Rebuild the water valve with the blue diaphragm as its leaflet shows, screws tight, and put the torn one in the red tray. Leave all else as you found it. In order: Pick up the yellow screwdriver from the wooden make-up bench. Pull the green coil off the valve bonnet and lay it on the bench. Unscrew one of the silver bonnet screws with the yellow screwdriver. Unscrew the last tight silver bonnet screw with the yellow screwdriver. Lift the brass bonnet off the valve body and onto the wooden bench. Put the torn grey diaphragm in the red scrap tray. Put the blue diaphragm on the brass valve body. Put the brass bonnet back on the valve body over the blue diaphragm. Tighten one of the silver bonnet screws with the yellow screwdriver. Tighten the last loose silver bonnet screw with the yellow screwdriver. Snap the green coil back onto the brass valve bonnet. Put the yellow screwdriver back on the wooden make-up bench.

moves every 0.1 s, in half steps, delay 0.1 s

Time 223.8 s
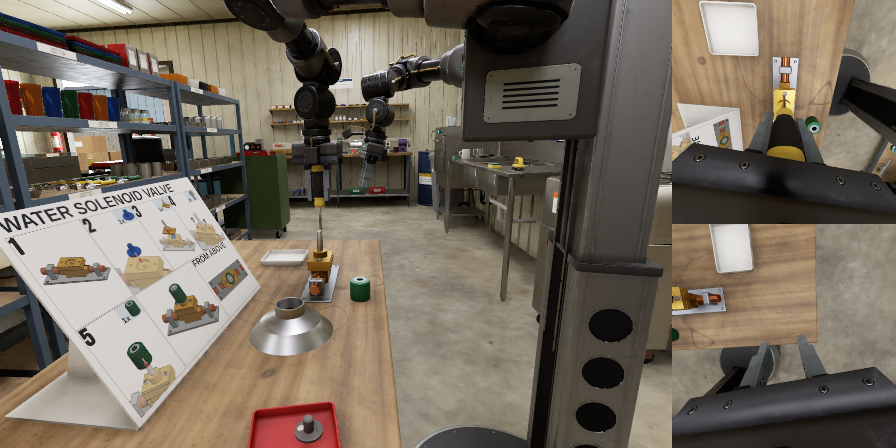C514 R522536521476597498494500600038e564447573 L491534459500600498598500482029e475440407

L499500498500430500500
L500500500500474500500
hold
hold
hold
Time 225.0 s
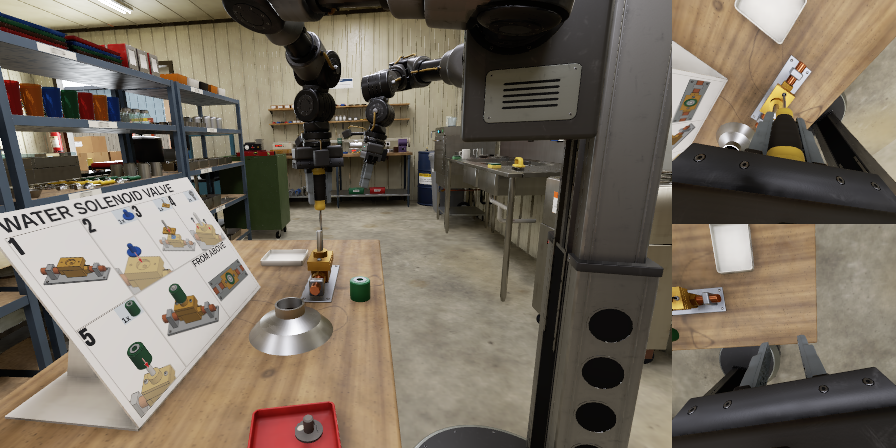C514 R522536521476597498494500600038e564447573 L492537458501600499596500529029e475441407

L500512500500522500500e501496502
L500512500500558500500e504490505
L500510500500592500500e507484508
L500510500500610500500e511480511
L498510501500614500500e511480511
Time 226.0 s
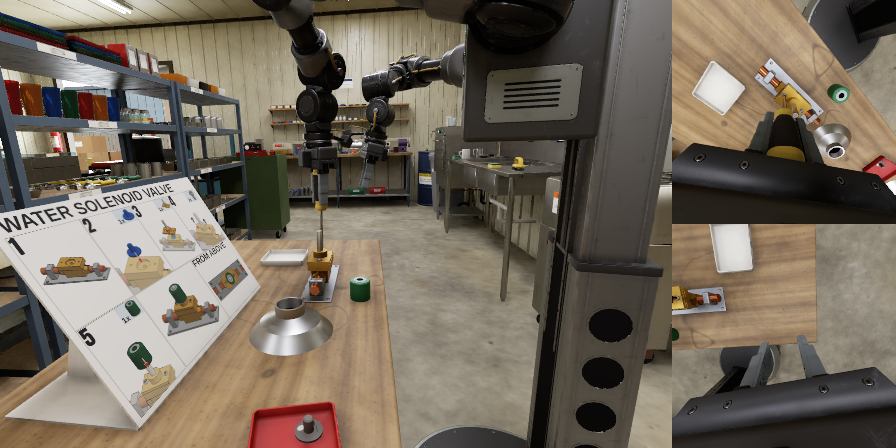C514 R523536521475597499494500600038e564448573 L492537459499600499532500405029e479432410

L500510500500614500500e504498505
L500510500500614500500e501502502
L500510500500616500500e496512500
L502510499500614500500
L502510499500612500500e497506499
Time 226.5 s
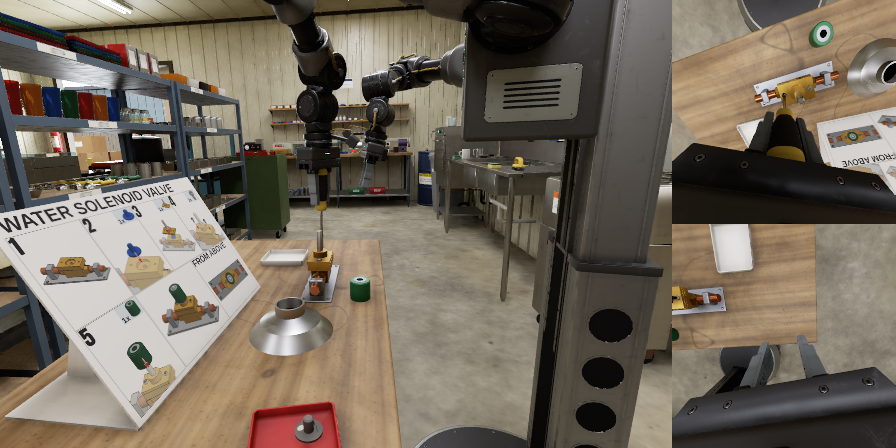C514 R523536521475597499494500600038e564447573 L492537459498600500434499425029e481429411

L500510500499614498500e497506499
L500510500499614498500e495510498
L500510500501614497500e495510498
L502510499502614499500e500502500
L502510499502616499500e497506499
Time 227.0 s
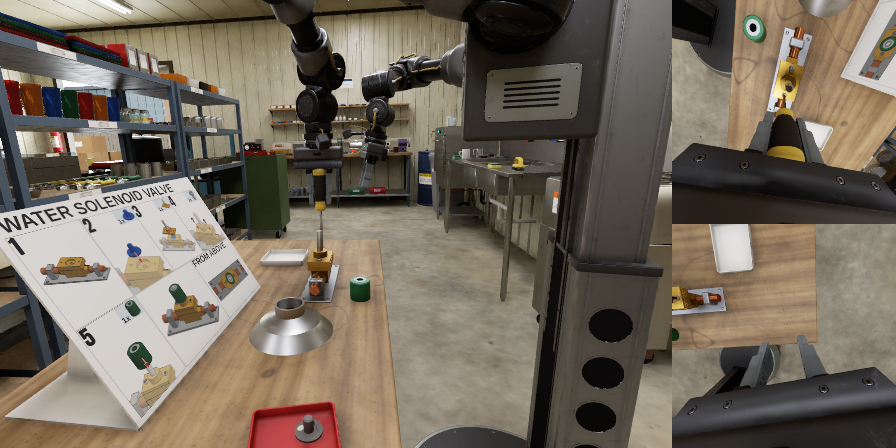C514 R522536521475597499494500600038e564447573 L492537459500600500401500517029e480429411

L502510499500610500500
L500510500499572498500
hold
L501510497500512500500
hold
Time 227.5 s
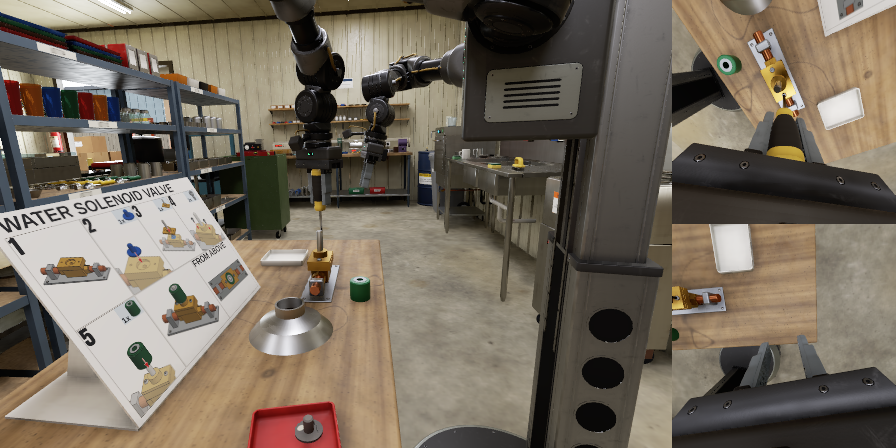C514 R523536521476597498494500600038e563447573 L492537459501600501428500569029e481428411

hold
L499510498500520500500
L499510498500532500500e496512501
L500510500500526500500
hold
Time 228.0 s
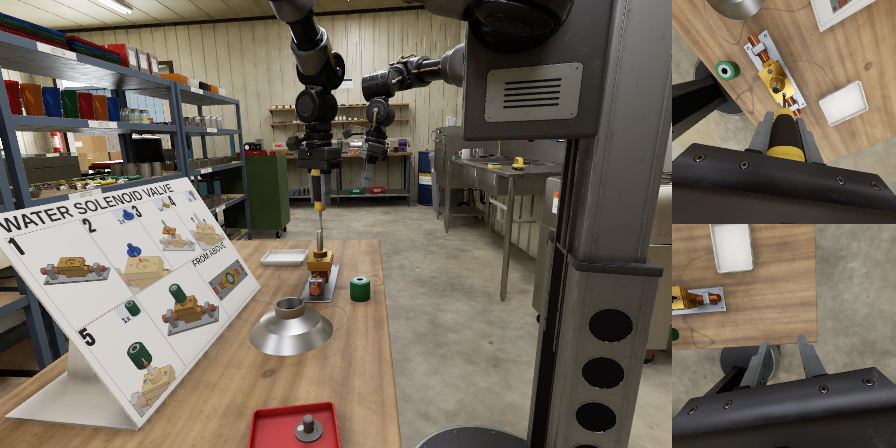C514 R523536521475597498494500600038e564447573 L492537459500600501436499577029e480428410

hold
hold
L500510500500526500500
L499510498500540500500
L499512498500532500500
L499512498500518500500
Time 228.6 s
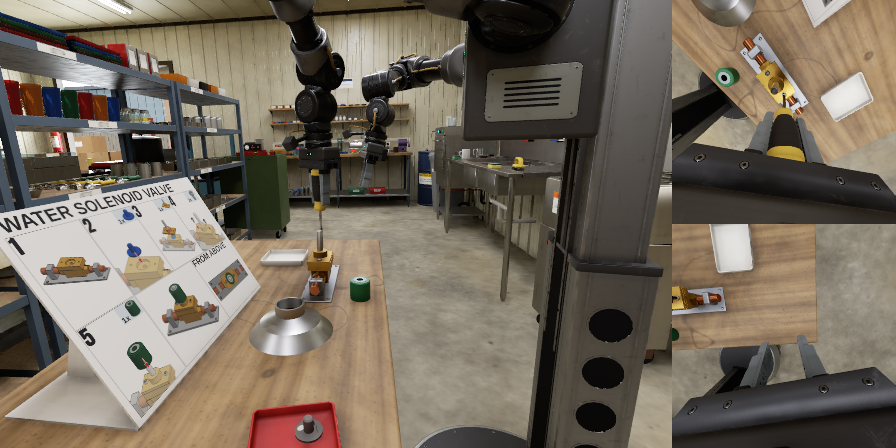C514 R523536521475597499494500600038e563447573 L492537459501600501446500584029e481428411

hold
hold
L500510500500532500500e496516501
L500510500498552501500e496516501
L500510500500542500500
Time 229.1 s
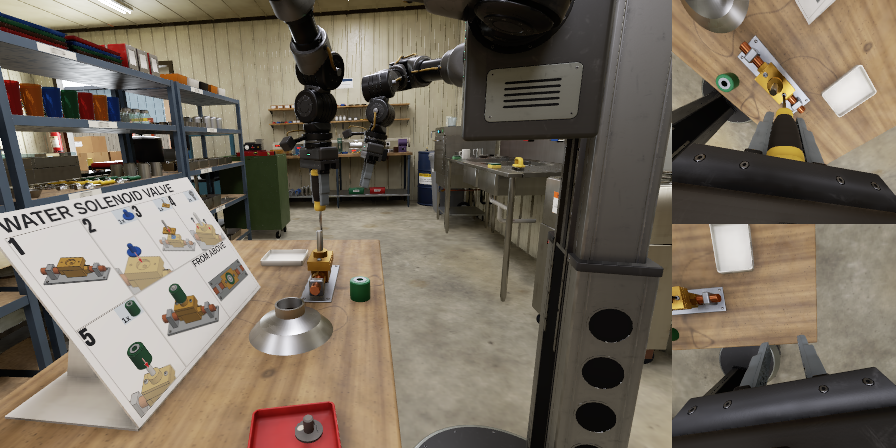C514 R523536521476597499494500600038e563448573 L492537459501600501455500589029e480428410

L502510499500522500500
hold
hold
L499508498500496500500
L499506498500486500500
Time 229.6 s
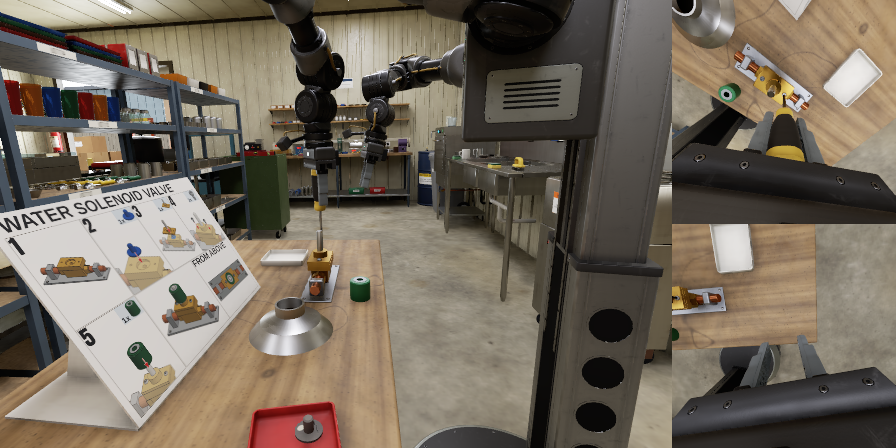C514 R523536521475597499494500600038e564448573 L492537459501600500468500595030e480429410

L499500498500488500500
L500494500500494500500
L500484500
L499478498
L501484497
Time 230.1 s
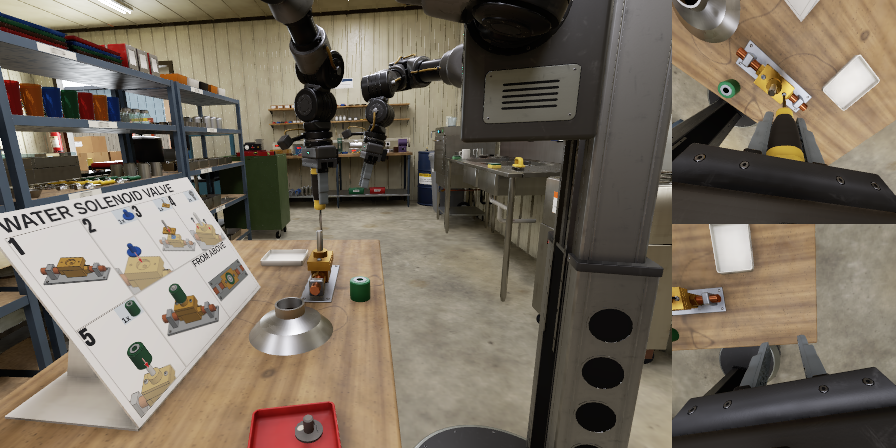C514 R522536521476597498494500600038e564448573 L492535459501600500462500592030e480428410

hold
hold
hold
R498498494503488501517 L501480502
R495496487508472503500 L503462501501496497500
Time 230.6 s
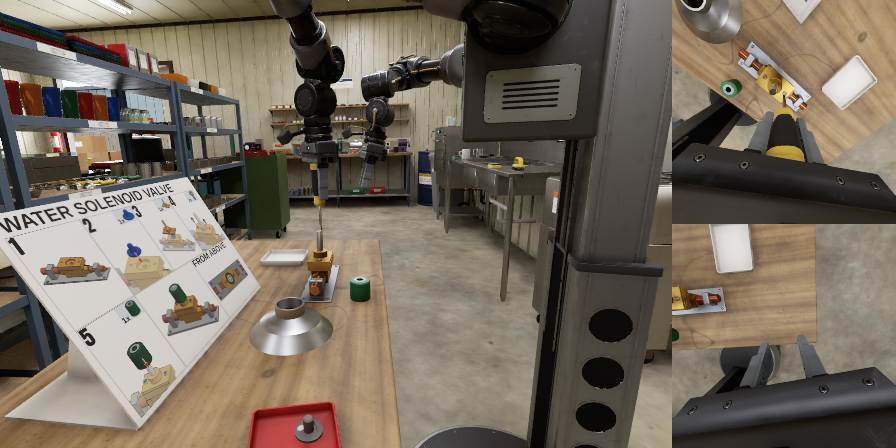C514 R522536521476597498494500600038e564447573 L492533458501600500461500592030e480427409

R494494481510456504500 L506470500503480486500
R492492475512444504500 L509490501506464472500
R489492472514440503500 L510500503508454465500
R487492473515440505500e476492488 L508504503509452464500
R490492474515440505500e479492491 L510504503509452464500
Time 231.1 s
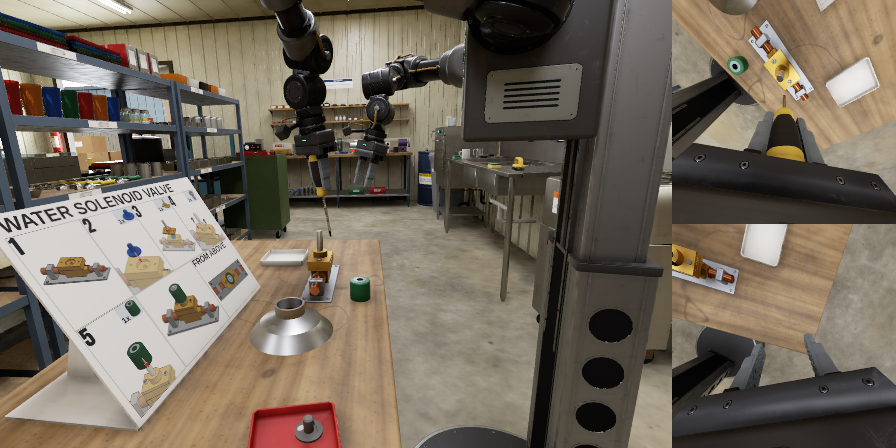C514 R521534516473596497455490589055e559447571 L494528459517598506442505581030e475429400

R490490476513440506500e480496487 L510504504509452464500
R492492473515440505500e475496486 L511504506509452464500
R490492474516442507500e475498486 L509506507509452464500
R487492473516442507500e475498486 L507508508509452464500
R489492472516440507500e478498487 L507508508509452462500
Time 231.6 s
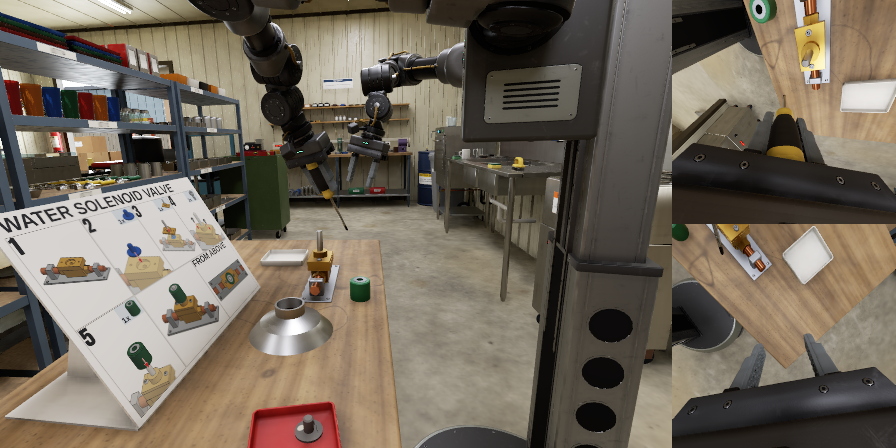C514 R518532509471595495416477549055e553446568 L496529461541587527417524550030e465445383

R492492473516440507500e480498488 L507506506509452464500
R492492475516442507500e480498487 L507504506509452464500
R492492475516442507500e479500485 L505504507509452464500
R492494473516442507500e479498485 L502506506509452464500
R490492474516440509500 L500506506509450464500
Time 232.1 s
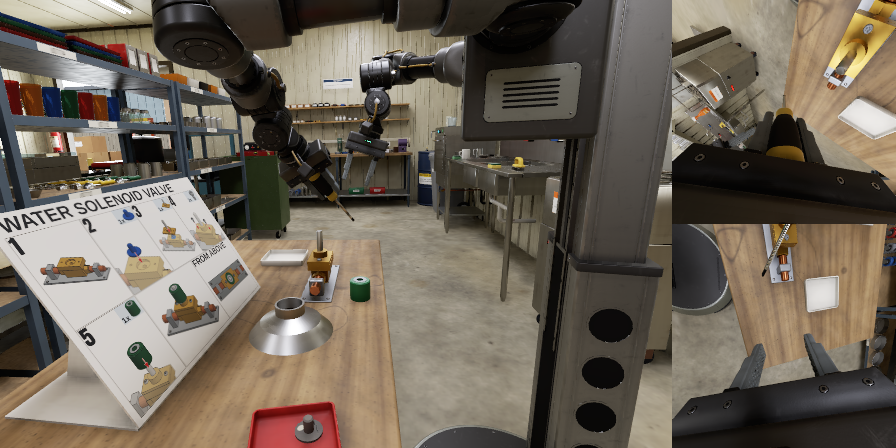C514 R515530502469595492405468494055e547445564 L498531463549568554415551513030e463464364

R490490474518440508500 L502506506509452464500
R492492473518442508500 L500506506509452464500
R492492473516442509500 L498504505509452464500
R490492474516442509500 L498506505509452464500e529566450
R490492476516444509500e482482481 L498506505510454466500
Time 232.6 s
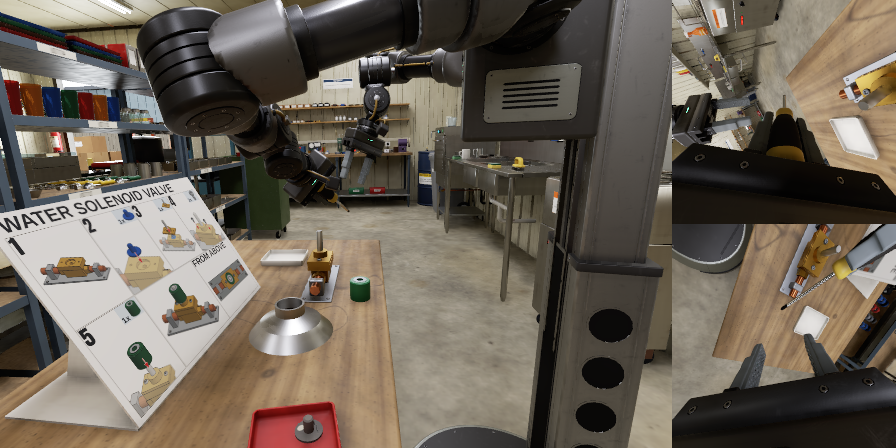C514 R512528495467594489427467440055e541445560 L498533464538548580438577484030e468485348

R492492475518442508500e478472477 L498506505509458468500
R493490472519442510500e479478478 L498506501508466476500
R491492471517442510500e481492480 L500502500503480486500
R492494473516442509500
R490492476518442508500
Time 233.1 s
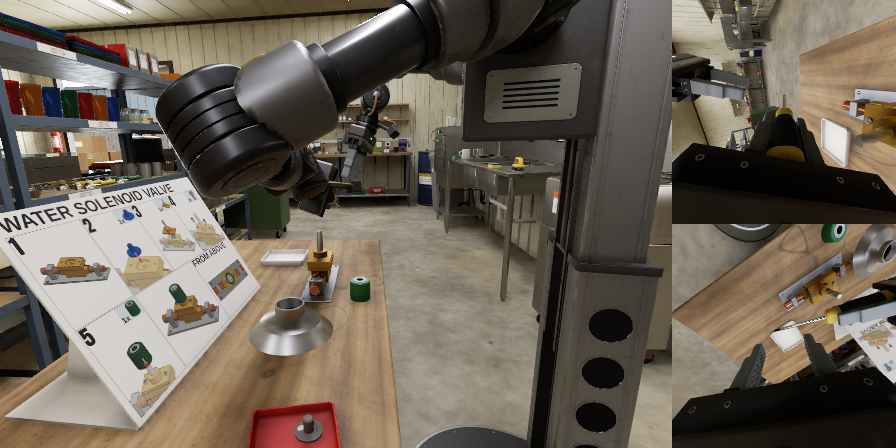C514 R510525488466593487471476407055e535441554 L497534465519535592466590473030e475498340

R492492475519442510500
R492490473520442512500
R493490471517442510500
R493490471517442510500
R494492474520442512500
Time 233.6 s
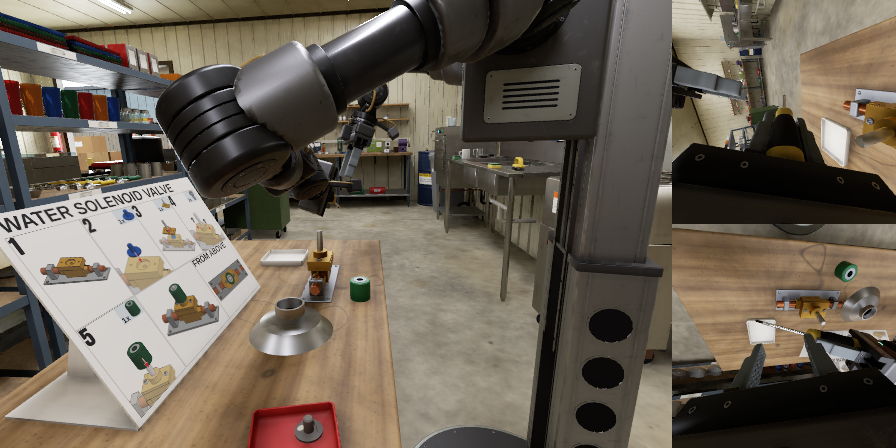C514 R507523481466592484525493404055e531440550 L497534465519535592466590472030e475498340

R492492475520442512500e482490477
R490490474518442512500
R490490474518442512500 L500500500502500499500
R492492473519444510500
R492492473520442512500
